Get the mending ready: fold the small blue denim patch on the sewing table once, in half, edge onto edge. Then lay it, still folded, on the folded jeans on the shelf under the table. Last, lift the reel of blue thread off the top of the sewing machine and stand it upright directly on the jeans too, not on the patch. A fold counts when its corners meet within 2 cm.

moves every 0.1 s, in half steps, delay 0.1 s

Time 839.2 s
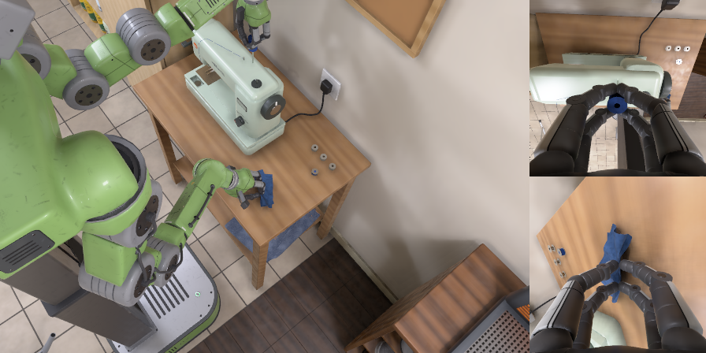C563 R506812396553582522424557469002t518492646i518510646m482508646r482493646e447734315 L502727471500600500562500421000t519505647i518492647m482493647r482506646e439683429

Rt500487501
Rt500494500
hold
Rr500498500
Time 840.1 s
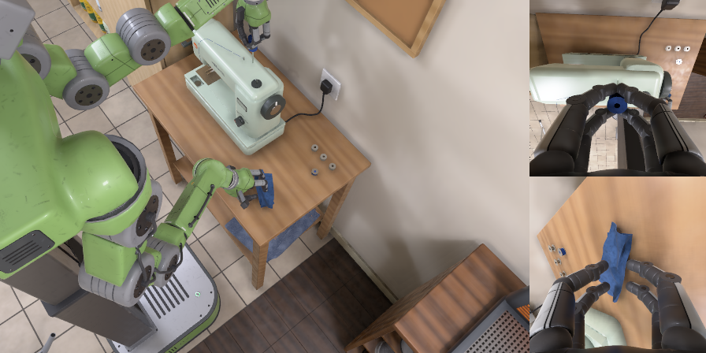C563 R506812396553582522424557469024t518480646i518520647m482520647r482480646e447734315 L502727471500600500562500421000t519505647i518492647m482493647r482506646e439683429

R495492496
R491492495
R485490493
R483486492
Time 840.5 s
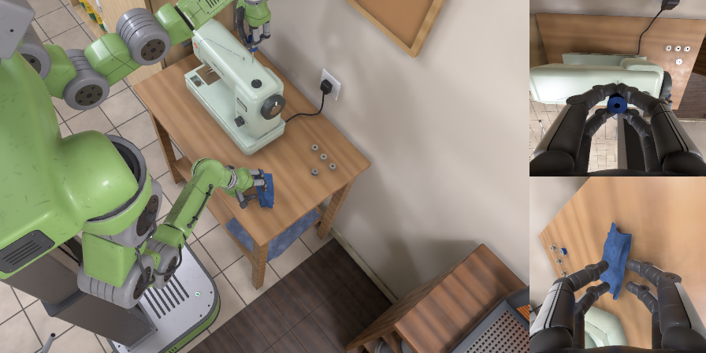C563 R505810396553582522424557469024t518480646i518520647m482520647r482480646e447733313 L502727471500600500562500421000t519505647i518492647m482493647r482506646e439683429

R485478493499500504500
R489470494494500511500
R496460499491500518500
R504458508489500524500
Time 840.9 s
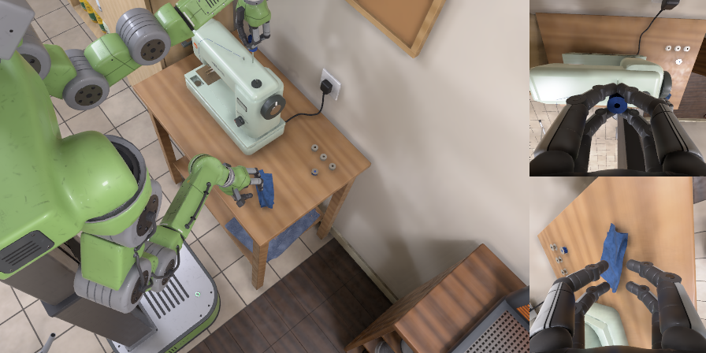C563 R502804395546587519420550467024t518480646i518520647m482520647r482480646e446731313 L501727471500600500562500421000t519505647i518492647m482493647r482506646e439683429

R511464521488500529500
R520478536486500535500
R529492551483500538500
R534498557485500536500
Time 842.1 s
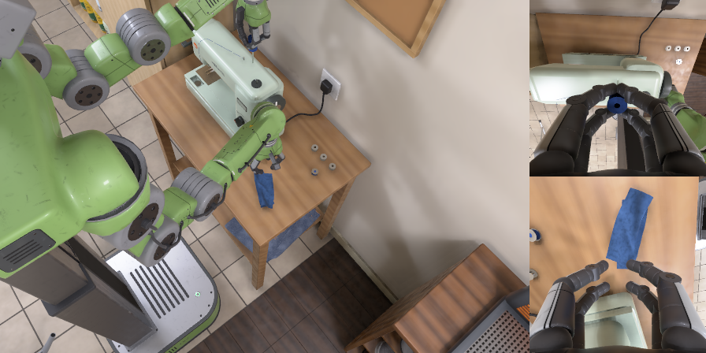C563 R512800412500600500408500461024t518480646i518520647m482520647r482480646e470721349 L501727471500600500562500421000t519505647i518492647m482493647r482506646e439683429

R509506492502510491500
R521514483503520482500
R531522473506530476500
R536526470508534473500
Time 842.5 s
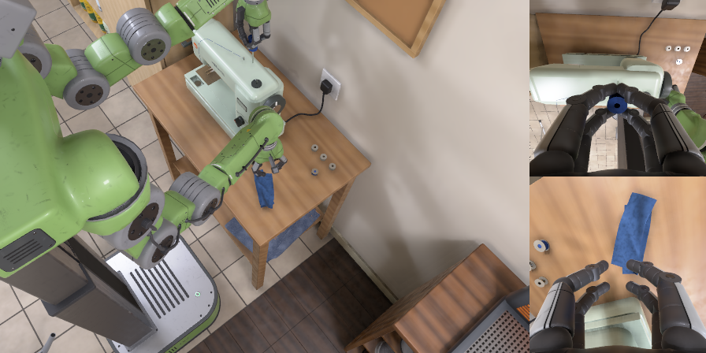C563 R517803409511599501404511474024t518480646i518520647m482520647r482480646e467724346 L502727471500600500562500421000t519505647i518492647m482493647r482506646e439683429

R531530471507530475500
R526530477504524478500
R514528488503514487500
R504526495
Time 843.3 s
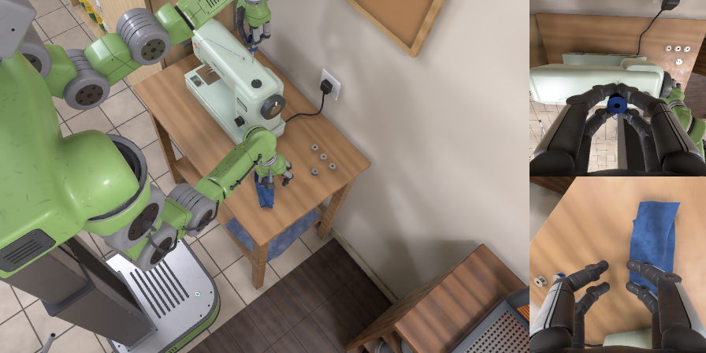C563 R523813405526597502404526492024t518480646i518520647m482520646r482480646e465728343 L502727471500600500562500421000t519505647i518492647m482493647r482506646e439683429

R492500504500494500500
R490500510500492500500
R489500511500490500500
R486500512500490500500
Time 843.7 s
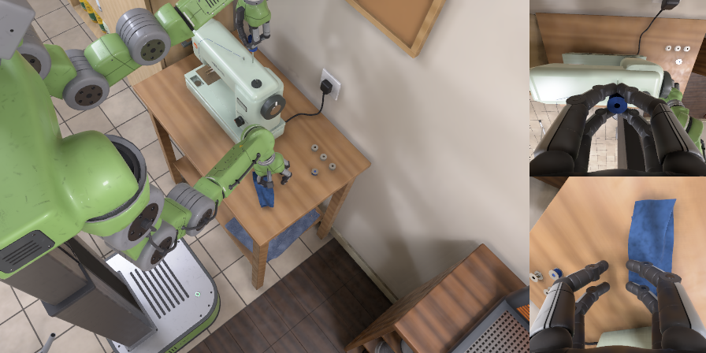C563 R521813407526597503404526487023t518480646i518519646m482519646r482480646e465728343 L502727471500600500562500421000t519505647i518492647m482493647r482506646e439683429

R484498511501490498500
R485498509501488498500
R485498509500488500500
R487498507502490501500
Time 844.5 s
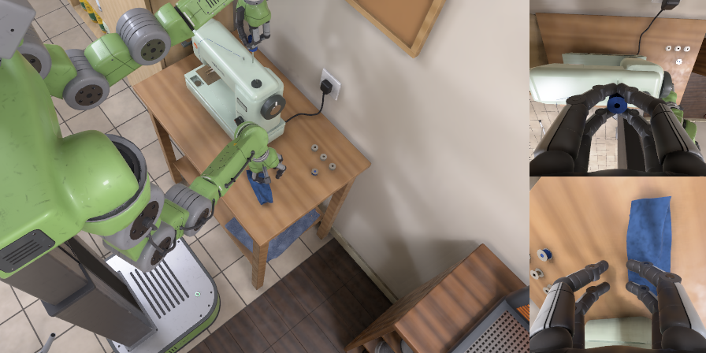C563 R517812410525597506407526476024t518480646i518520647m482520646r482480646e463728342 L502727471500600500562500421000t519505647i518492647m482493647r482506646e439683429

R485458496498500506500
R475454493497500510500
R474456495499500512500
R476464494497500510500
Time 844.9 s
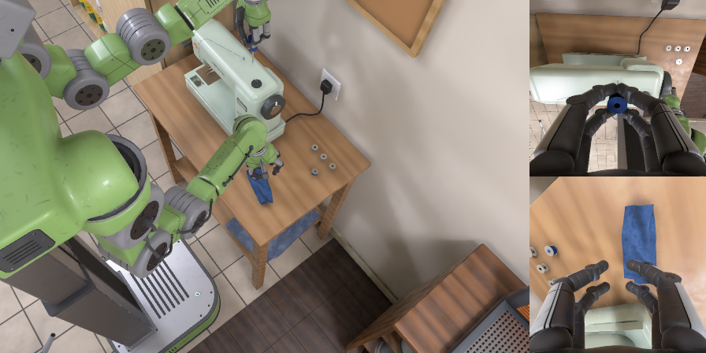C563 R512803409520598505405521475024t518480646i518520647m482520646r482480646e462727340 L501727471500600500562500421000t519505647i518492647m482493647r482506646e439683429

R488480496
R494492498
R498498499
hold
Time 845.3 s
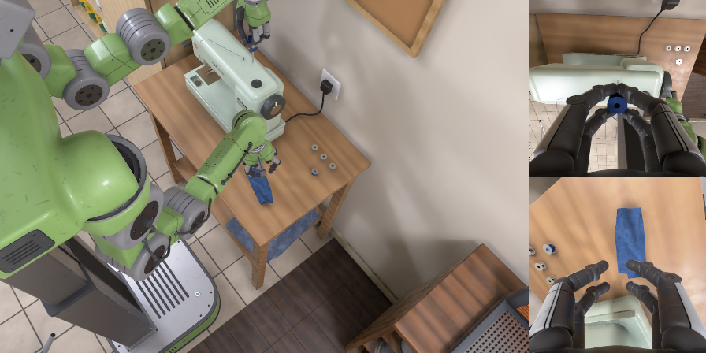C563 R511800409517598504405518475024t518480646i518520647m482520646r482480646e461726340 L502727471500600500562500421000t519505647i518492647m482493647r482506646e439683429

R501502496
R505512486502492497500
R510522475503484492500
R513532467503480490500
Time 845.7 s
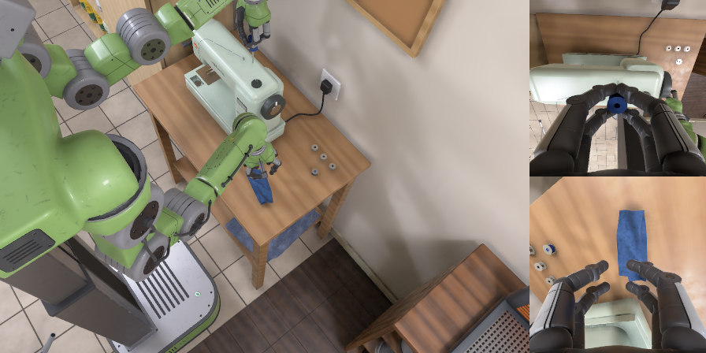C563 R512803407519598506407520470024t518480646i518520647m482520646r482480646e460728337 L502727471500600500562500421000t519505647i518492647m482493647r482506646e439683429

R515538468504480488500
R512538479503488492500
R502532491502496497500
R498524499
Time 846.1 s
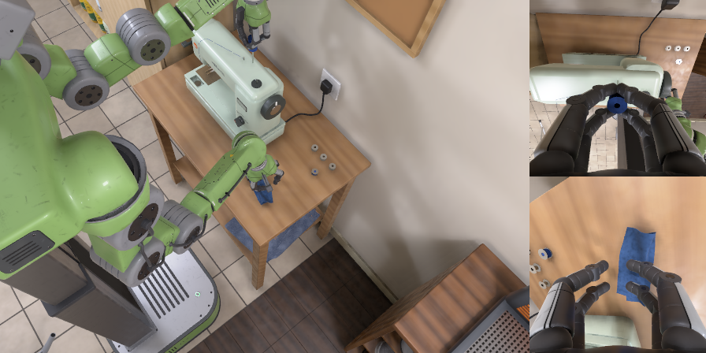C563 R515811402524597510411526462024t518480646i518520647m482520646r482480646e459730333 L501727471500600500562500421000t519505647i518492647m482493647r482506646e439683429

R497516498500502500500
R495506491500512500500
R491500483500524500500
R485500473500536500500
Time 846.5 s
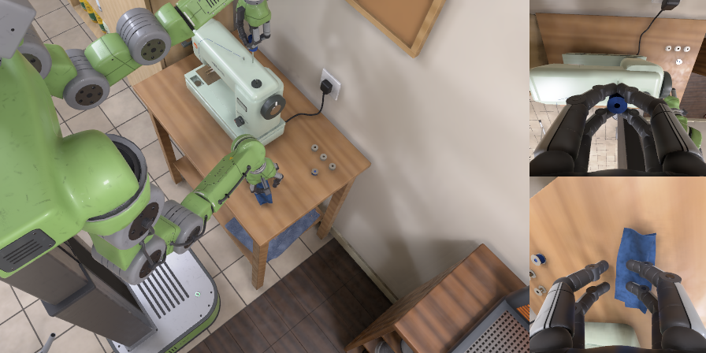C563 R514813401524597508408526470023t518480646i518520647m482520646r482480646e458731333 L502727471500600500562500421000t519505647i518492647m482493647r482506646e439683429

R483500467500546500500
R480500464500550500500
R480500467498550499500
R480500467498550499500
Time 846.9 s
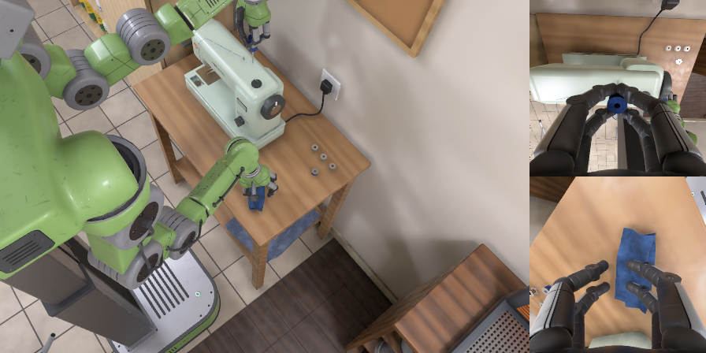C563 R510813393526597499404526504023t518480646i518519647m482520646r482480646e456732330 L501727471500600500562500421000t519505647i518492647m482493647r482506646e439683429

R480500467500550500500
R480500467500550500500
R480500467500550500500
R479500468500550500500
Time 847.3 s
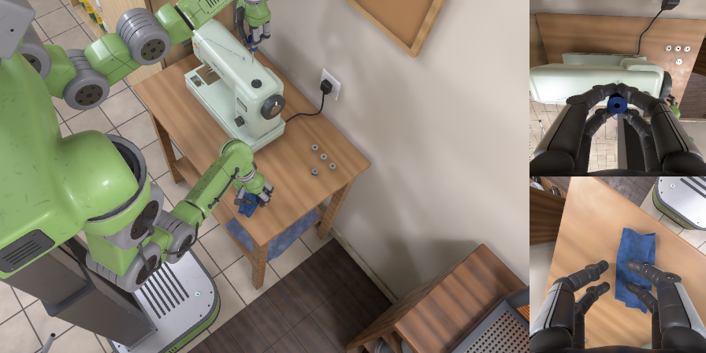C563 R506813386524597490412526539023t518480646i518519647m482520646r482480646e454732328 L502727471500600500562500421000t519505647i518492647m482493647r482506646e439683429

R477500467499550502500
R477500467499546502500
R479500468500542500500
R479500471500538500500
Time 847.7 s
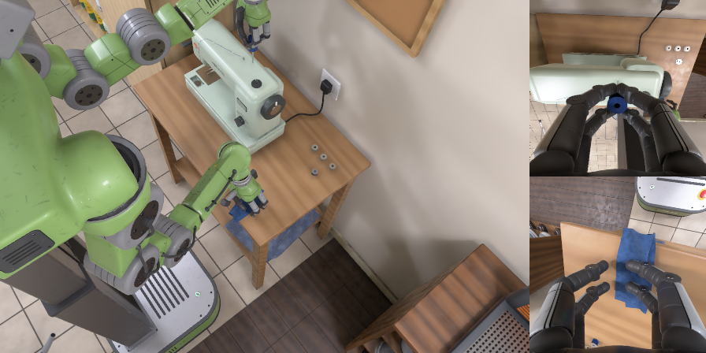C563 R501813380519597482430526567023t518480646i518519647m482520646r482480646e453733325 L502727471500600500562500421000t519505647i518492647m482493647r482506646e439683429

R480498474500532500500i500502500
R486488482498520499500
R493478492499508502500i500501500
R500468500
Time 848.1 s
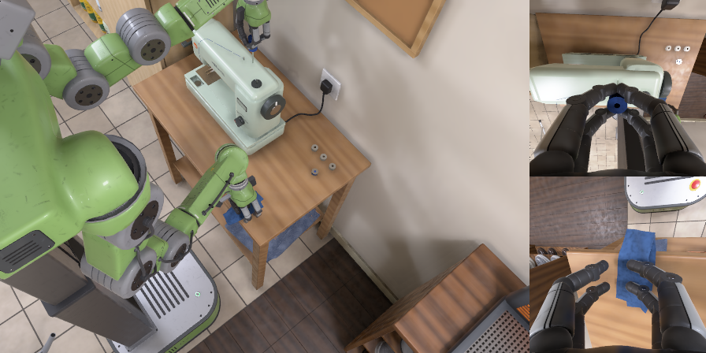C563 R498811376515597479442526577025t518480646i518521647m482520646r482480646e451732323 L501727471500600500562500421000t519505647i518492647m482493647r482506646e439683429

R504464505502494501500i500499500
R509474517509480502500
R519486530516466505500
R525494537519458508500
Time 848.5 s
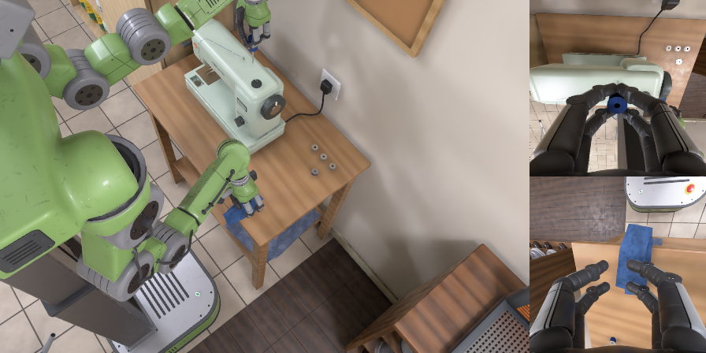C563 R500805380515598487431520570024t518480646i518520647m482520646r482480646e451732322 L501727471500600500562500421000t519505647i518492647m482493647r482506646e439683429

R527496541522456507500
R527498541524456508500
R525500540522456507500
R521500534521462506500
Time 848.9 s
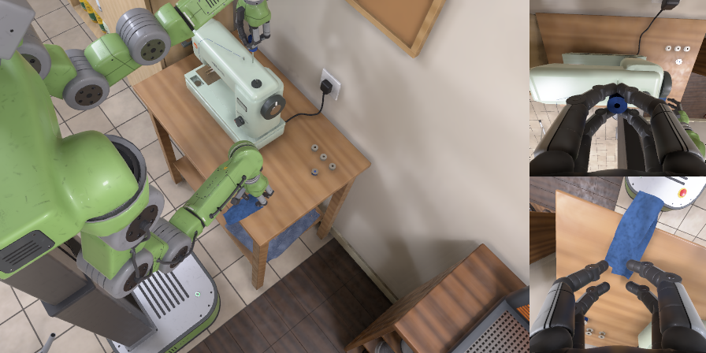C563 R506805389510599508411505546024t518480646i518520647m482520646r482480646e453732324 L502727471500600500562500421000t519505647i518492647m482493647r482506646e439683429

R518498526516470505500
R510498513509484502500
hold
hold
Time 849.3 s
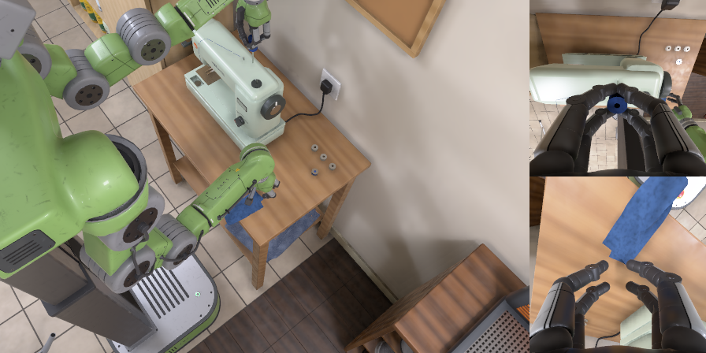C563 R509805393506599516406500533024t518480646i518520647m482520646r482480646e455732325 L502727471500600500562500421000t519505647i518492647m482493647r482506646e439683429

hold
hold
R497506500500498500500t500502500i500497500m500498500r500502500
R497514500t500504500i500495500m500495500r500504500
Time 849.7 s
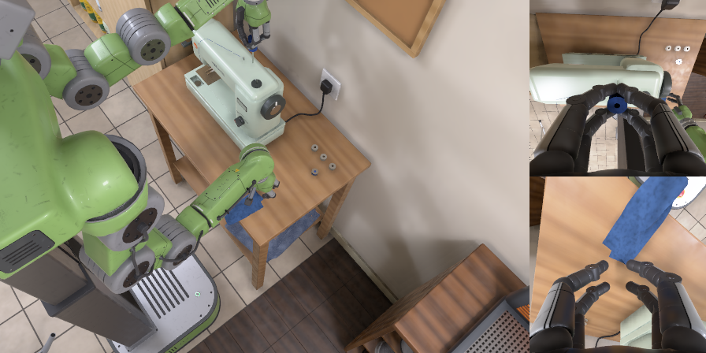C563 R509806393506599516406501533023t518480646i518520647m482520646r482480646e455732325 L501727471500600500562500421000t519505647i518492647m482493647r482506646e439683429

R498520503500498500500t500504500
R498522503500496500500t500504500i500495500m500495500r500504500
R499520502t500504500i500495500m500495500r500504500
R498516499t500504500r500504500
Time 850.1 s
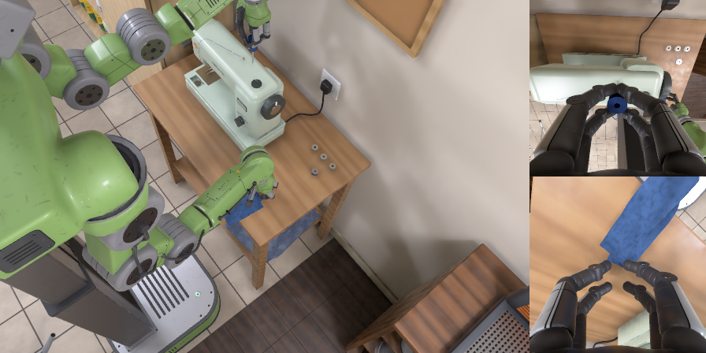C563 R508811394505599516405500531012t518486646i518514647m482514647r482484646e456733326 L502727471500600500562500421000t519505647i518492647m482493647r482506646e439683429

R498512499t500503500r500504500
R498510499t500507497i500489495m500489495r500511496
R498508499t500501500i500499500m500499500r500501500
R498506499t500504498i500493497m500493497r500507497
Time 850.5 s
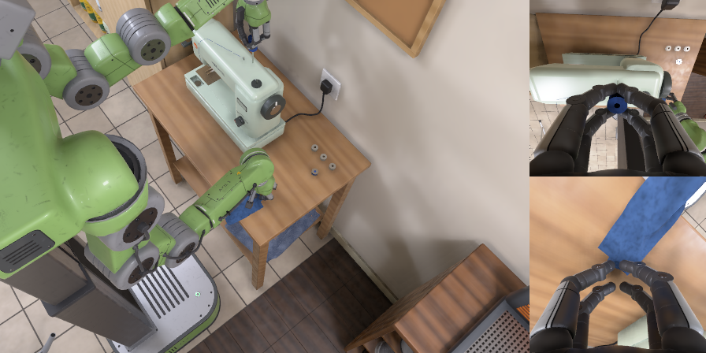C563 R508813394506599516405500531000t518491645i518507644m482507644r482492645e456733327 L502727471500600500562500421000t519505647i518492647m482493647r482506646e439683429

Rt500510495i500486493m500486493r500514493
Rt500498502i500504502m500504502r500498502
Ri500506503
Rt500496502
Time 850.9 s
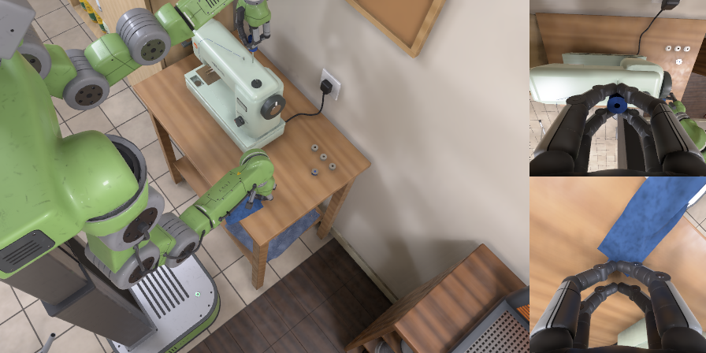C563 R508813394506599516405500531001t518491646i518508646m482508646r482491646e456733327 L502727471500600500562500421000t519505647i518492647m482493647r482506646e439683429

hold
Rm500501500r500499500
Rt500496501i500505501m500503500r500497500
R500502500502506501500t500490501i500512501m500508500r500492500
R499502502502516501500t500487500i500515500m500509500r500490500
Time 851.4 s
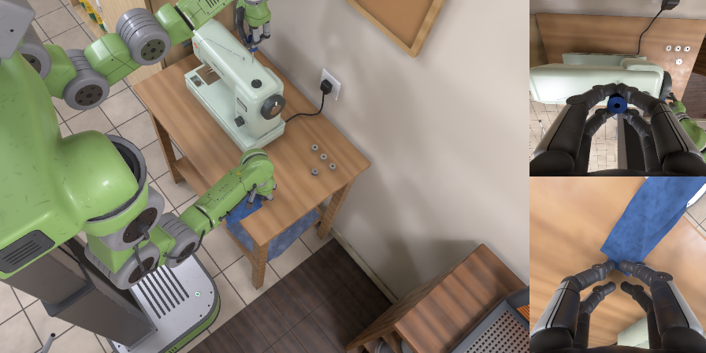C563 R509813394506599516405500532009t518487646i518512646m482513647r482487647e457733327 L502727471500600500562500421000t519505647i518492647m482493647r482506646e439683429

R498502503500528500500t500486500i500515500
R496502505500534500500t500489500i500512500
R498500506500532500500
R499500504500526500500t500503500i500496500m500493498r500508498
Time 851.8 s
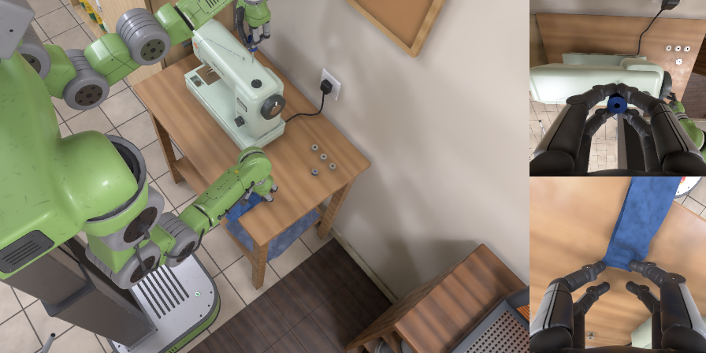C563 R508814395509599514415500552035t518474646i518525646m482520647r482479647e456733327 L501727471500600500562500421000t519505647i518492647m482493647r482506646e439683429

R499500502501514498500t500517495i500477493m500477491r500523491
R497500500t500531488i500460481m500462479r500538479
R497492500t500529485i500460477m500464476r500536476
R498482499500500500500t500489505i500515507m500515505r500485505
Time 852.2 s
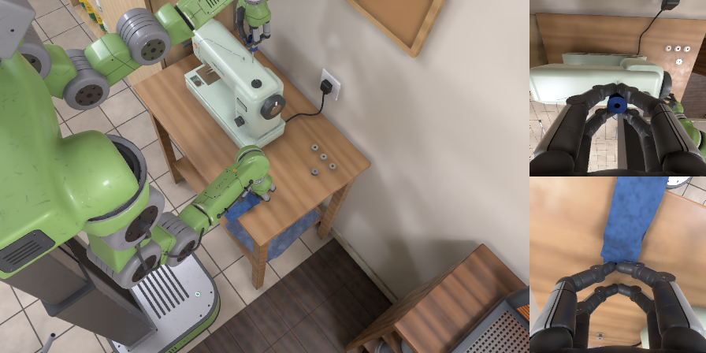C563 R508813396510598514418500557000t518493641i518502638m482505641r482495641e456734327 L502727471500600500562500421000t519505647i518492647m482493647r482506646e439683429

R500474497m500516506
R501468496496502502500
R502464484489504507500
R504460472483504512500
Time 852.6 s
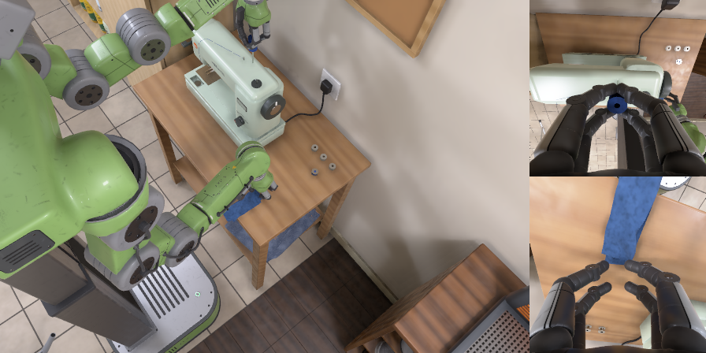C563 R508807394508599511419500558024t518480646i518520647m482520647r482481646e456732327 L501727471500600500562500421000t519505647i518492647m482493647r482506646e439683429

R505460471482504514500
R504466475485504513500
R501480486
hold
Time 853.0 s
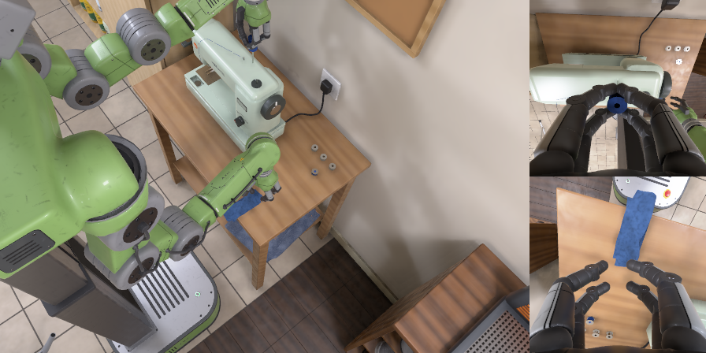C563 R509800389500600501420499560025t518479646i518520647m482520647r482480646e459730330 L502727471500600500562500421000t519505647i518492647m482493647r482506646e439683429

R498498499497500500500
R498498499
hold
Rt500497500i500503500m500503500r500497500
R494496498498494496500t500492500i500509500m500509500r500491500
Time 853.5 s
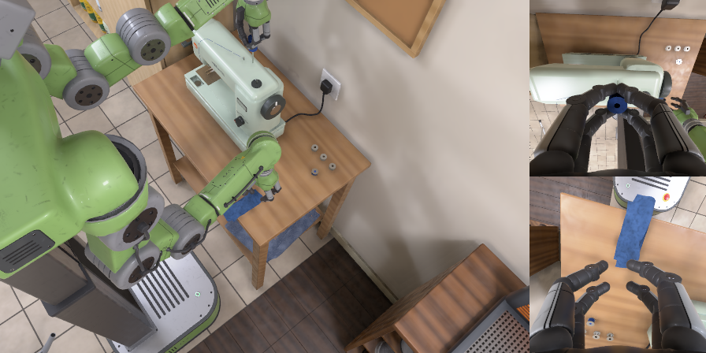C563 R509800389500600500420500560025t518479646i518520647m482520647r482480646e460729330 L502727471500600500562500421000t519505647i518492647m482493647r482506646e439683429

R488494493498486493500t500491500i500510500m500510500r500490500
R479492488495474486500t500493500
R470492487494464482500
R465490486493458479500
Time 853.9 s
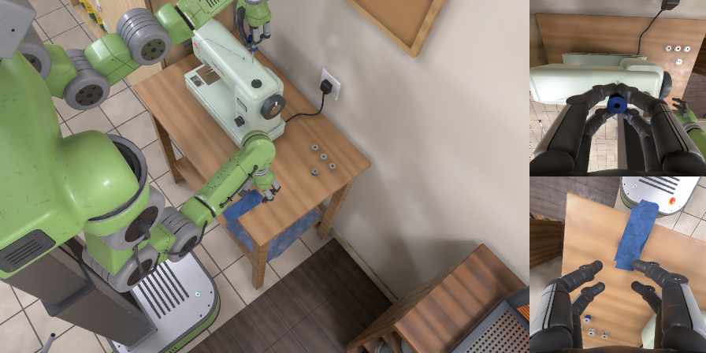C563 R506799388507600498413508548044t518470647i518530647m482530647r482470646e455730326 L502727471500600500562500421000t519505647i518492647m482493647r482506646e439683429

R462488483493456477500
R462488483493454477500
R462492483493454477500
R462498481497456475500
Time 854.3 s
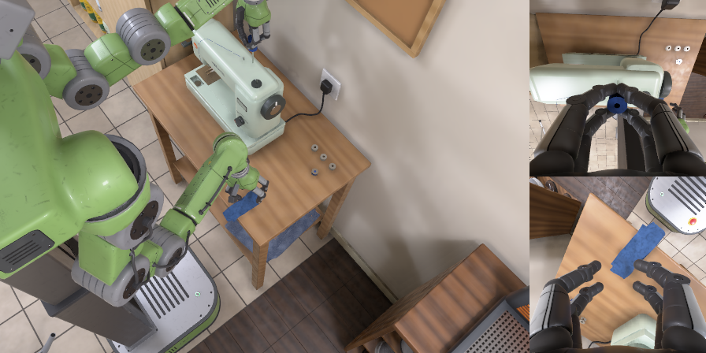C563 R499797385525597498405525516045t518470647i518531647m482531647r482469646e447730316 L501727471500600500562500421000t519505647i518492647m482493647r482506646e439683429

R463502479501458473500
R462508478505458471500
R463514476508458471500
R463516476509458472500
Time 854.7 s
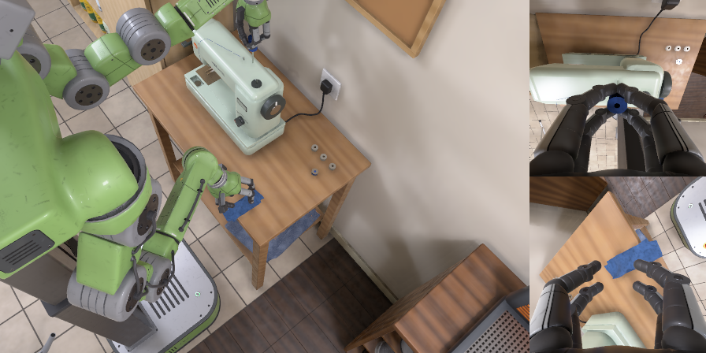C563 R492797381544589509411545487045t518469647i518531647m482531647r482469646e443729299 L501727471500600500562500421000t519505647i518492647m482493647r482506646e439683429

R464516477511458470500
R464518477511458470500
R465522480511460470500
R468530483515460471500
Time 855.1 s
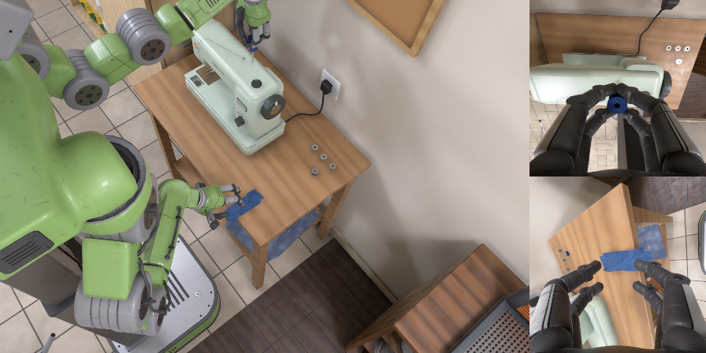C563 R485801377556577530431564466045t518469647i518531647m482531647r482469646e448727283 L501727471500600500562500421000t519505647i518492647m482493647r482506646e439683429

R470536487518462471500
R475542493520466475500
R481542498520472478500
R489540501515480484500
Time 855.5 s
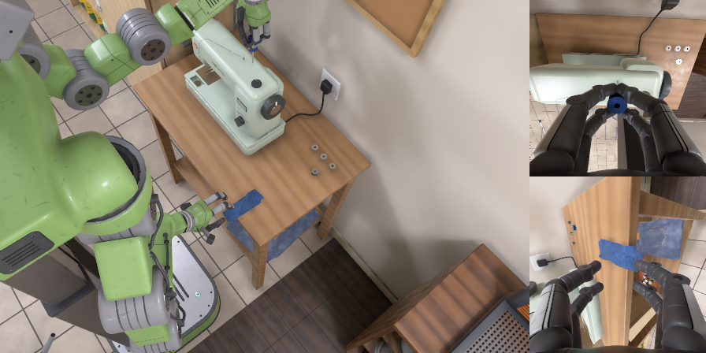C563 R479808375559560554456580460045t518469647i518531647m482531647r482469646e457728279 L502727471500600500562500421000t519505647i518492647m482493647r482506646e439683429

R495532504510490490500
R500522503505496496500
R502514501502498497500
R500506500501500498500
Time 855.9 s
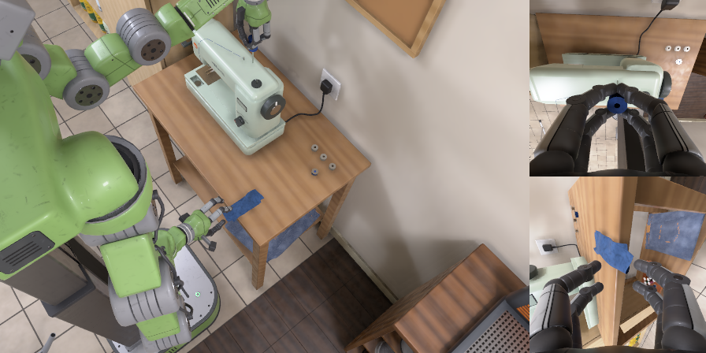C563 R479814376558552563464586462045t518469647i518531647m482531647r482469646e457731282 L502727471500600500562500421000t519505647i518492647m482493647r482506646e439683429

hold
hold
R497486498494500505500t500497500i500503500m500503500r500497500
R496472495487502510500t500493500i500507500m500507500r500493500
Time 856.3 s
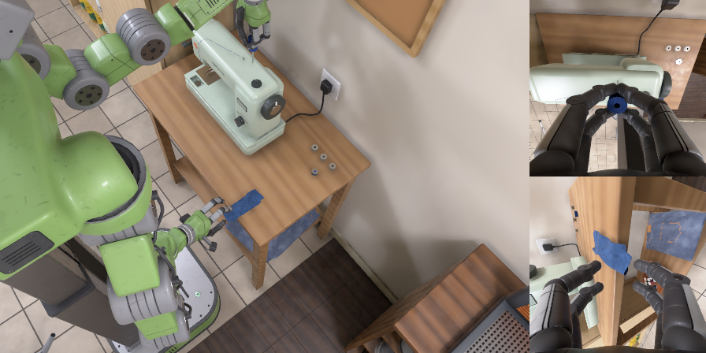C563 R479815376558552562465585462045t518469647i518531647m482531647r482469646e457730281 L502727471500600500562500421000t519505647i518492647m482493647r482506646e439683429

R503460492481504518500
R512454491475506526500
R522452494469508529500
R531456499467510533500
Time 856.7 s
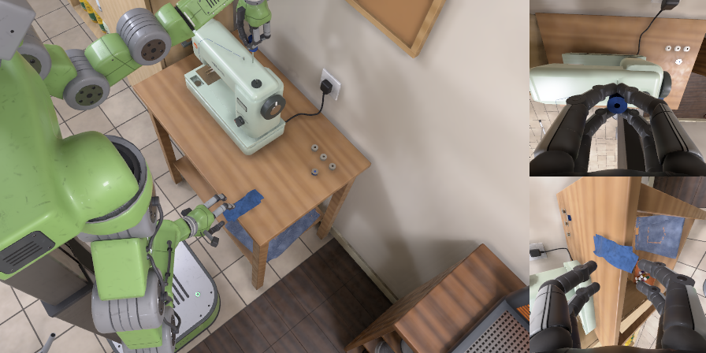C563 R481807374551570550450572451058t518463646i518537647m482537647r482463646e444724276 L502727471500600500562500421000t519505647i518492647m482493647r482506646e439683429

R535470504464510533500e440504565
R532486507460508535500e473522588
R533498510457508535500e506526606
R533504510456510534500
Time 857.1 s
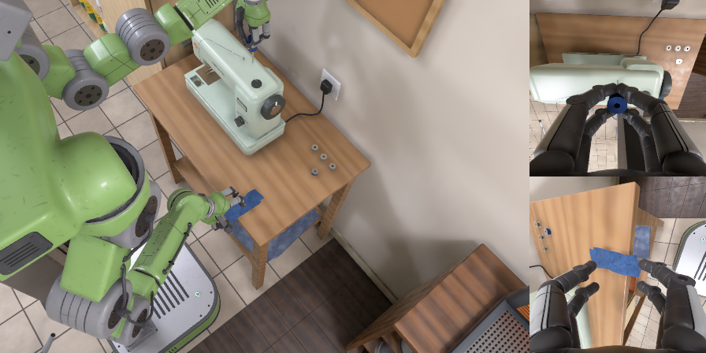C563 R488802375534590526432543440059t518463646i518538647m482538647r482463646e437727293 L501727471500600500562500421000t519505647i518492647m482493647r482506646e439683429

R533506510455510531500
R531506509455510531500
R527510508459510529500
R521516509465508526500
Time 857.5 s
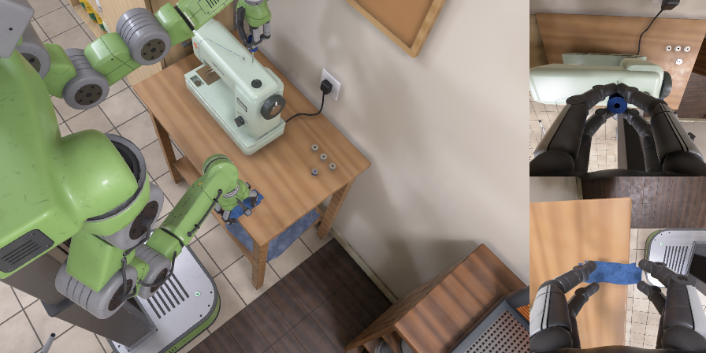C563 R495804376512599495422506438059t518463646i518538647m482538647r482463646e448728317 L502727471500600500562500421000t519505647i518492647m482493647r482506646e439683429

R514524505475506519500
R504530501486504512500
R498530499
R498522499
